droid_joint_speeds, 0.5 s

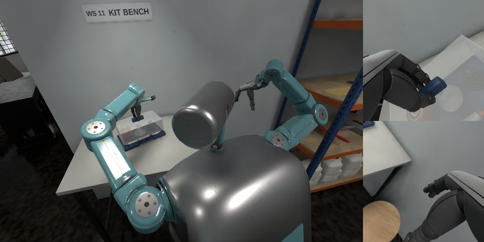R joints 135 88 -61 125 -81 104 -143, 415 -386 223, 0 0 -100, 100 0 0, 96, tips 15 -12 123, 21 106 124, 4 106 125. L joints 128 19 -94 68 74 -77 58, 729 116 138, 1 0 -100, -99 -11 -1, 10, tips 14 -33 125, 24 -58 126, 6 -59 125. Torso joints 101. Base. Camera -114 259 616, 75 -38 -53, -48 -88 -4

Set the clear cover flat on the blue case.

[0.00, 0.00, 0.00, 0.00, 0.00, 0.00, 0.00, 0.00, 0.000, 0.000, 0.000, 0.000, 0.000, 0.000, 0.000, 0.000, 0.000, -0.05, 0.02, -0.02, 0.05, -0.05, 0.04, 0.05, 1.00, 0.000, 0.000, 0.000, 0.000, 0.000, 0.000, 0.000, 0.000, 0.000, 0.000, 0.000, 0.000, 0.000]
